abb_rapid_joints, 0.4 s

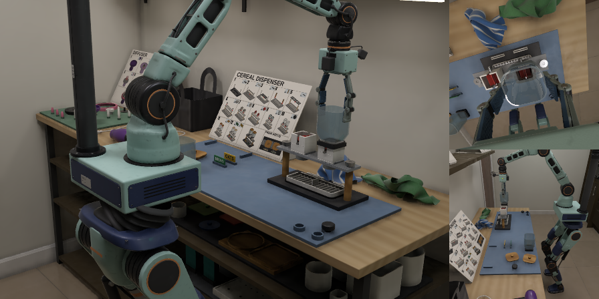R joints 9 32 -5 80 3 69 -13, 572 -122 274, -1 0 -100, -2 -100 0, 83. Torso joints 390. Base. Camera -707 -1142 669, 62 73 -30, 76 -64 1
MoveAbsJ [9.5,32.0,-4.9,79.8,2.8,68.7,-13.4], vmax, fine, tool0;
g_MoveTo 83.0;
Set_torso [390.0];
Set_base [0.0,0.0,0.0];

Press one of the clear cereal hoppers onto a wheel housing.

MoveAbsJ [9.4,32.1,-4.9,79.6,2.8,68.9,-13.4], vmax, fine, tool0;
g_MoveTo 69.5;
Set_base [0.0,0.1,0.0];
